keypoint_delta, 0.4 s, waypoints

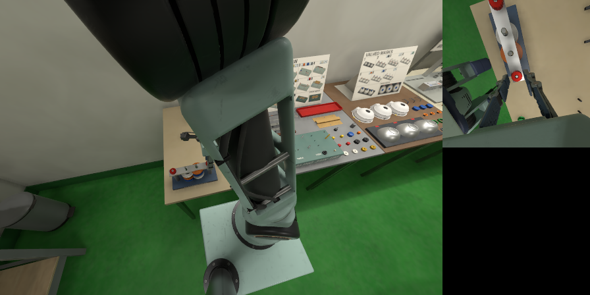R -53 573 310, -5 100 -2, -23 1 97, 38. Base. Camera 706, 0 83 56, 100 0 0

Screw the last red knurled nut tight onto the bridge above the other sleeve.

R493500498514501504514501504 B500500500
